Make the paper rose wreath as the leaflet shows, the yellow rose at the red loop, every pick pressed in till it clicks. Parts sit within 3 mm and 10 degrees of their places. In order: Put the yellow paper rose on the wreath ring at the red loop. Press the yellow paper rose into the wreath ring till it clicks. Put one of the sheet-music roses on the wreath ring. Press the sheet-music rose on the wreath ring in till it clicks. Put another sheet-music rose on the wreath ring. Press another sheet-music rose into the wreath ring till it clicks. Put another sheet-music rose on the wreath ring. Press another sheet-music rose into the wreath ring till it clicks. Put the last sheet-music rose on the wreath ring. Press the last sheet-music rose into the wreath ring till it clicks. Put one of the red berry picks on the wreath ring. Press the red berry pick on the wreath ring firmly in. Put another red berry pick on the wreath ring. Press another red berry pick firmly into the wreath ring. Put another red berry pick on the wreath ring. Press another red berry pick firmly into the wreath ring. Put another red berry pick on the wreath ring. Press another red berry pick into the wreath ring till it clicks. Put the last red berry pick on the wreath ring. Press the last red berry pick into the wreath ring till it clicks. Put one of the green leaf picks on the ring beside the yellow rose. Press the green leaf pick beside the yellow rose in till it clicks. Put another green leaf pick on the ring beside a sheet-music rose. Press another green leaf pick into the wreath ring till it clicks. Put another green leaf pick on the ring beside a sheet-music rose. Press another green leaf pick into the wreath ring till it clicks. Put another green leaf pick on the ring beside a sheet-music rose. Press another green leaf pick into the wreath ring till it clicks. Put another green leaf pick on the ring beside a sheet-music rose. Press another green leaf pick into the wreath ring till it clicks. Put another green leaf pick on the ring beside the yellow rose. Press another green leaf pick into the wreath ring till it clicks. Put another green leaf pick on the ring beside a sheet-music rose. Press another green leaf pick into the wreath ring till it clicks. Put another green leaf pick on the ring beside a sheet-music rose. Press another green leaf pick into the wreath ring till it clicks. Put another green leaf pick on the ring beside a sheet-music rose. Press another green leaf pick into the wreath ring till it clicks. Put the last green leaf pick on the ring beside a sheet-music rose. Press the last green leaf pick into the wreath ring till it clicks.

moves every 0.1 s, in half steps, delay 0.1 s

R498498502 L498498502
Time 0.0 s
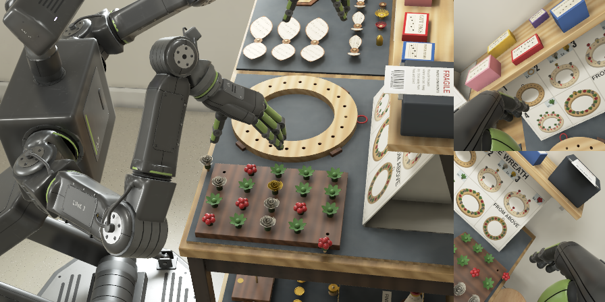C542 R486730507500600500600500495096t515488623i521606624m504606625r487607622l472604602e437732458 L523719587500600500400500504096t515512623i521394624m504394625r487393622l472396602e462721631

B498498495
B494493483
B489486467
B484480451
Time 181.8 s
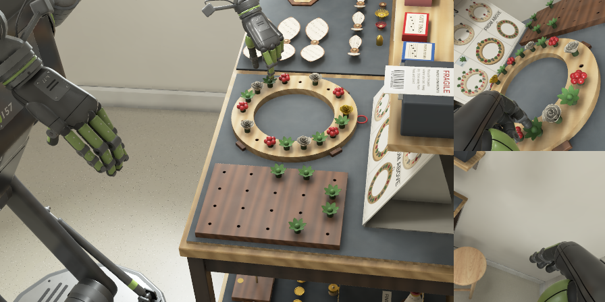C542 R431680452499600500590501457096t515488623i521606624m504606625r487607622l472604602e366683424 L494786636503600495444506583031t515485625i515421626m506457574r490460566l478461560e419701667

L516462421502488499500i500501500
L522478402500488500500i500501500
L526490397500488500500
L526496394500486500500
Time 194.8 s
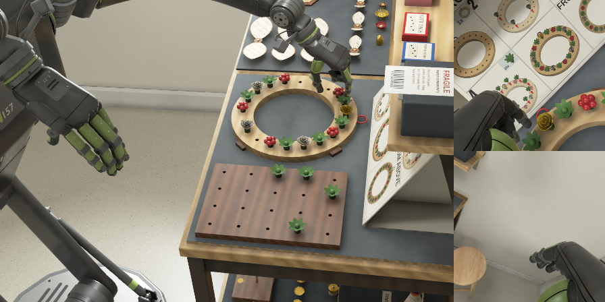C542 R431680452499600500590501457096t515488623i521606624m504606625r487607622l472604602e366683424 L534781601505600497408505538031t515485624i515421626m507457574r490460566l478460559e443720647

L488496399500482500500
L487498401500480500500
L487496401500480500500
L487496401500482500500
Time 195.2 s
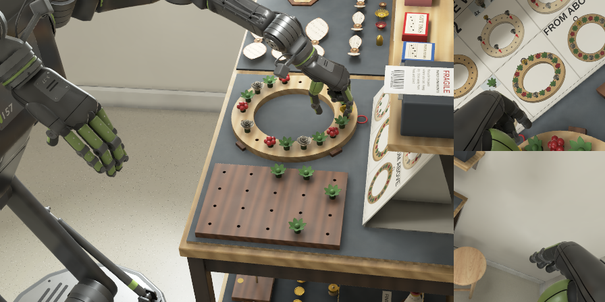C542 R431680451499600500590501457096t515488623i521606624m504606625r487607622l472604602e366683424 L532780580505600499403505524030t515485624i515422626m507457574r490460566l478460559e449724638

L487496401500482500500
L488498401500482500500
L489496400500482500500e527512413
L489496403500482500500e525506407
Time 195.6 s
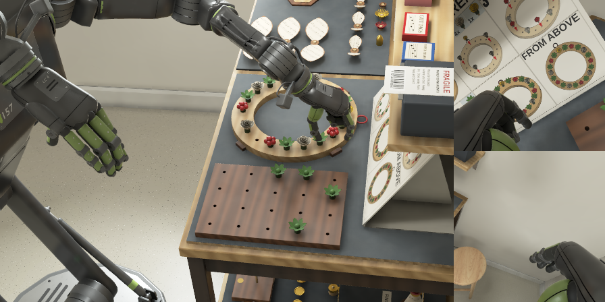C542 R430680451499600500590501457096t515488623i521606624m504606625r487607622l472604602e366683424 L530780556505600499401505509030t515485624i515422626m507457574r490460566l478460559e457729617

L488498406502482499500
L488498413502484499500
L491496431499488498500
L494496453499492498500
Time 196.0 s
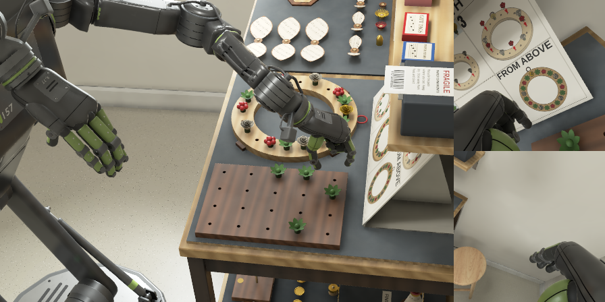C542 R431680451499600500590501457096t515488623i521606624m504606625r487607622l472604602e366683424 L528780537505600500400505497030t515485624i515422626m507457574r490460566l478460559e459730602

L495498479500494500500
L497498495500498500500
hold
hold
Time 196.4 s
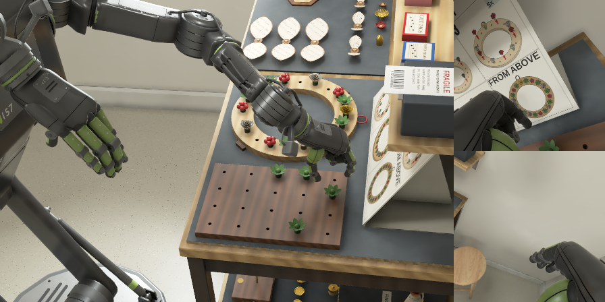C542 R430680451499600500590501457096t515488623i521606624m504606625r487607622l472604602e366683424 L527780531505600500400505493030t515485624i515422626m507457574r490460566l478460559e459730595

hold
hold
L500500503
L499500506
hold
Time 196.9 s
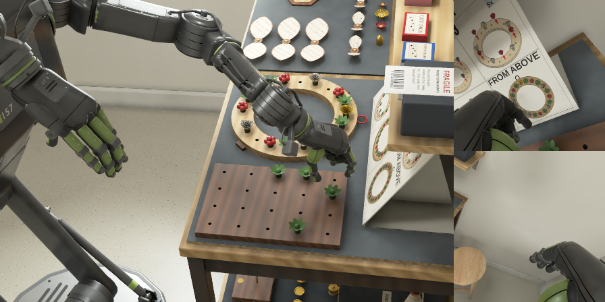C542 R430680451499600500590501457096t515488623i521606624m504606625r487607622l472604602e366683424 L527780531505600500400505493030t515485624i515422626m507457574r490460566l478460559e459731596

hold
hold
L497518502
L497538502
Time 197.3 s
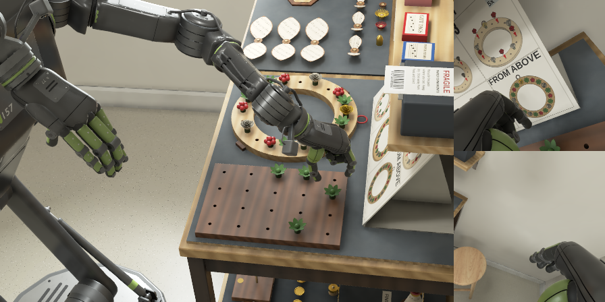C542 R430680451499600500590501457096t515488623i521606624m504606625r487607622l472604602e366683424 L527780531505600500400505493030t515485624i515422626m507457574r490460566l478460559e459731596

L497548502
L498544501
L498536501
L498524501
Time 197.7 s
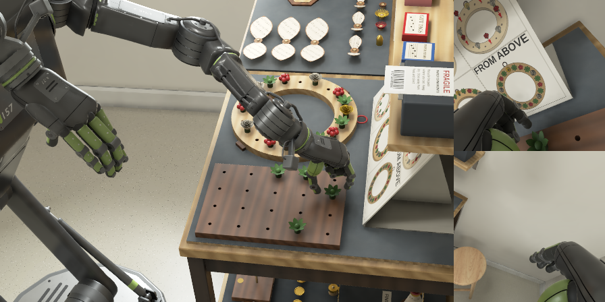C542 R430680451499600500590501457096t515488623i521606624m504606625r487607622l472604602e366683424 L527791532505600500400505493030t515485624i515422626m507457574r490460566l478460559e457735595

L497512502
hold
L498498501
Le503492498
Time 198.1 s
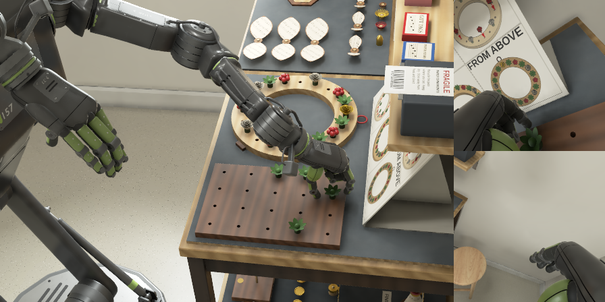C542 R430680451499600500590501457096t515488623i521606624m504606625r487607622l472604602e366683424 L527793532505600500400505493030t515485624i515422626m507457574r490460566l478460559e457736594

hold
hold
Lt500494500i500507500
Lt500488500i500513500
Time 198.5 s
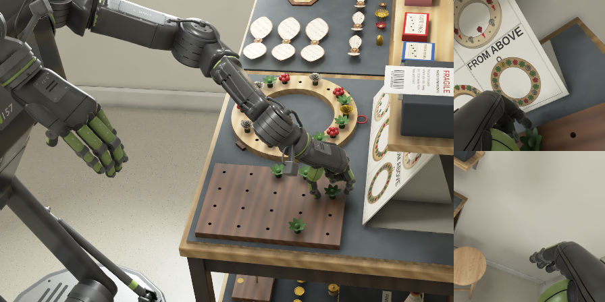C542 R430680451499600500590501457096t515488623i521606624m504606625r487607622l472604602e366683424 L527793531505600500400505493030t515485624i515422626m507457574r490460566l478460559e457735594

Lt500488500i501514500
Lt500489500i500508499
Li500506499
Lt500497499i500507498m500500499r500500499
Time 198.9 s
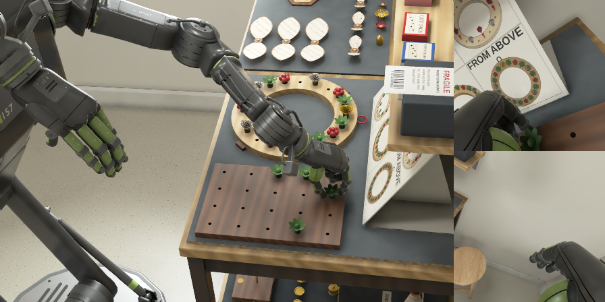C542 R430680451499600500590501457096t515488623i521606624m504606625r487607622l472604602e366683424 L527793532505600500400505493010t515472625i515436626m507457574r490460566l478460559e457735594

Lt501494498i502511498m500500497r500500497l501500498
Lt501493497i502511497
L498494501t501492498i501509498m499500497r500500497l501499498
L498480501m499500497r500500497l501499498
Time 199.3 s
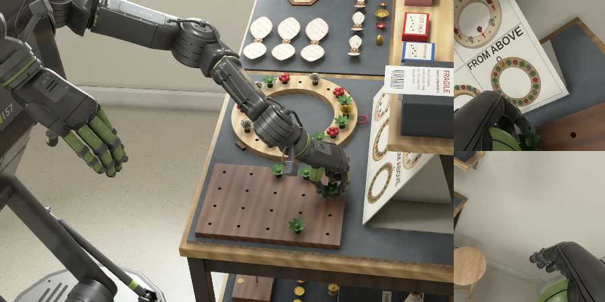C542 R430680451499600500590501457096t515488623i521606624m504606625r487607622l472604602e366683424 L527793532505600500400505493004t516468623i517442625m507457572r491460564l478460557e457735594

L497462502m499500497l501499498
L490440514m500500497r500500497l500500498
L481430528m500500497r500500497l500500498
L464450554
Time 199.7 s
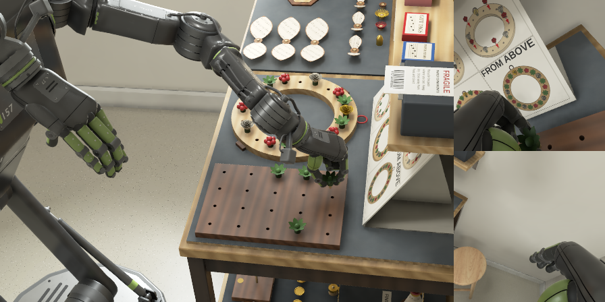C542 R430680451499600500590501457096t515488623i521606624m504606625r487607622l472604602e366683424 L525782534506600500400506493004t515468623i516442625m506456568r491460560l478460555e459732600

L448478575m500500497r500499497l500499498
L440496588e481496599
L438500587m500500497l500499498e477488596
L438500587m500499498r499499499l500499498e471490591
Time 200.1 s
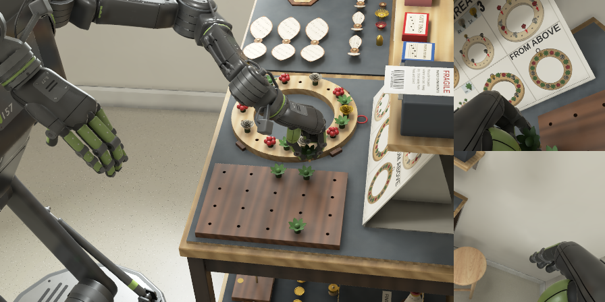C542 R430680451499600500591501457096t515488623i521606624m504606625r487607622l472604602e366683424 L515779549506600500400506493004t515468623i516442625m506456565r491459557l478459553e456731615

L438500587e464488591
L440498586
L438500587m500499499r500499499
L437500585
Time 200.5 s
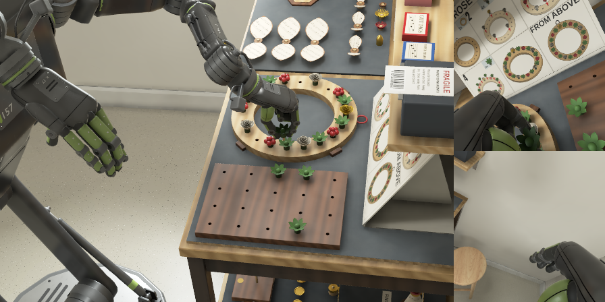C542 R430680451499600500590501457096t515488623i521606624m504606625r487607622l472604602e366683424 L500780570506600500400506493005t515468623i516442625m507455563r490458556l478458551e446727641

L439498584
L439498584
L441502583
L443510579
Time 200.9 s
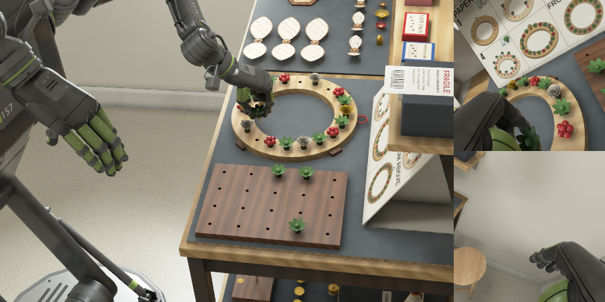C542 R430680451499600500590501457096t515488623i521606624m504606625r487607622l472604602e366683424 L489780586506600500400506493005t515468623i516442625m507455563r490458556l478458551e436720653

L449522570
L468534542
L486540515
L498526501
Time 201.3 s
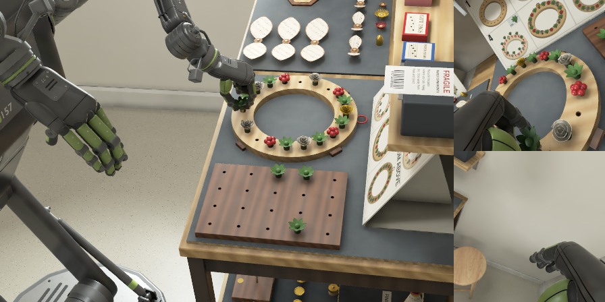C542 R430680451499600500590500457096t515488623i521606624m504606625r487607622l472604602e366683424 L480786598506600500400506493005t515468623i516442625m507455563r490458556l478458551e426710663

hold
L497498500
hold
hold
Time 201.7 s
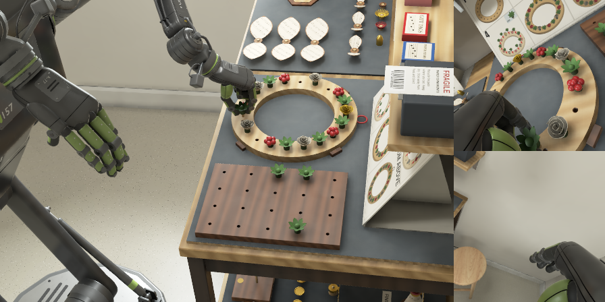C542 R431680451499600500590501457096t515488623i521606624m504606625r487607622l472604602e366683424 L480788598505600500400505493005t515468623i516442625m507455563r490458556l478458551e427712662

L497504502
L497510502
L497512502
L498510501
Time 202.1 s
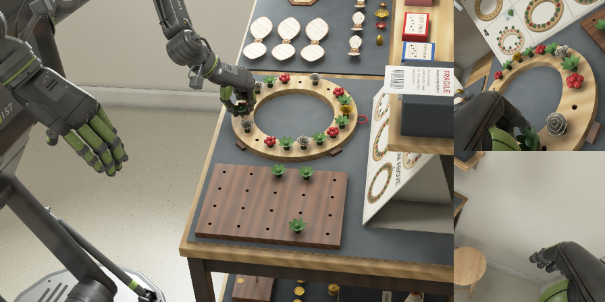C542 R431680451499600500590501457096t515488623i521606624m504606625r487607622l472604602e366683424 L480790598505600500400505493005t516468623i516442625m507455563r490458556l478458551e427712662

L497510500
L497508500
L497506500
hold
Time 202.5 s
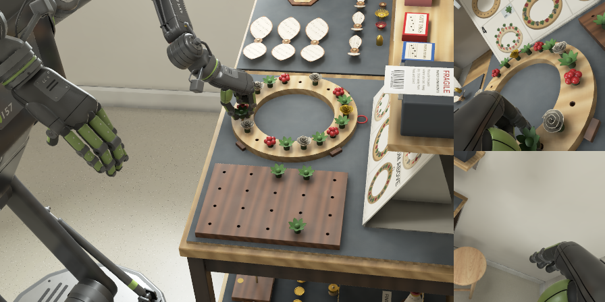C542 R431680451499600500590501457096t515488623i521606624m504606625r487607622l472604602e366683424 L480792598505600500400505493005t515468623i516442625m507455563r490458556l478458551e427713662

L497500500
L498500501
L498502501
hold
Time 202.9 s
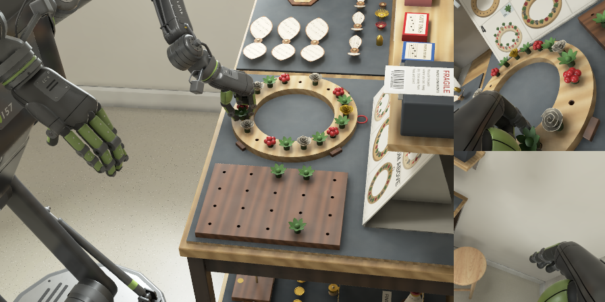C542 R431680451499600500590501457096t515488623i521606624m504606625r487607622l472604602e366683424 L480793599505600500400505493005t516468623i516442625m507455563r490458556l477458551e427714662

hold
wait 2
L499498498
L498496497
hold
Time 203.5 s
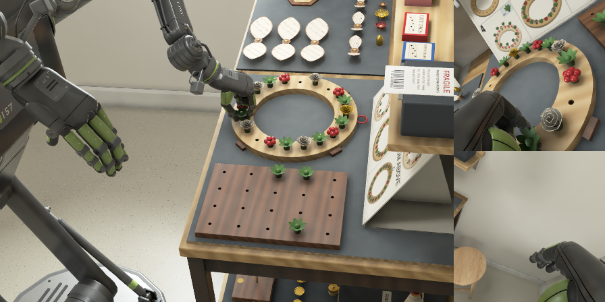C542 R431680451499600500590501457096t515488623i521606624m504606625r487607622l472604602e366683424 L480793598505600500400505493005t516468623i516442625m507455563r490458556l478458551e427714662

hold
hold
Lt501497499i500504499l500501500
Lt501500500i500501500l500499500
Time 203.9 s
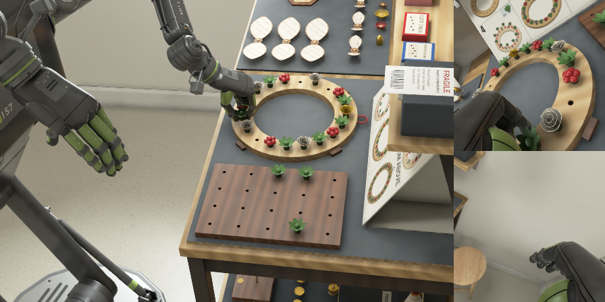C542 R431680451499600500590501457096t515488623i521606624m504606625r487607622l472604602e366683424 L480793598505600500400505493005t515468623i517442625m507455563r490458556l477458551e427714662

Lt500502500i500498500l500499500
Lt500504500i500496500l501500500
Lt499511500i499486500m500501503r500501503l501501502
Lt500516500i499481500m500502507l501501503
